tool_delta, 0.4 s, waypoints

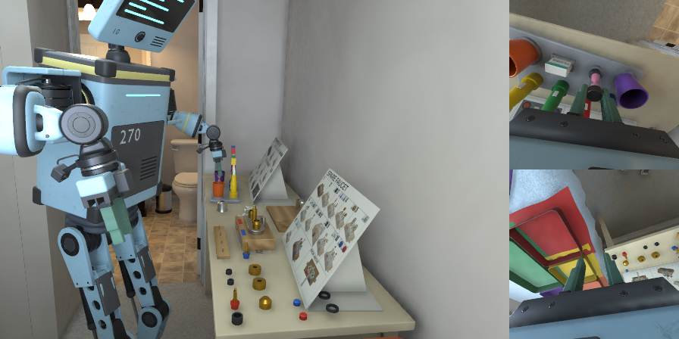R -237 272 617, 26 97 1, -4 0 100, 33. L -157 419 1733, 17 98 3, -15 0 99, 25. Base. Camera 1317, 1 22 98, 100 -4 0

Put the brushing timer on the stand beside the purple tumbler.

R500500500500500500500 L500500504500500500476 B500500500
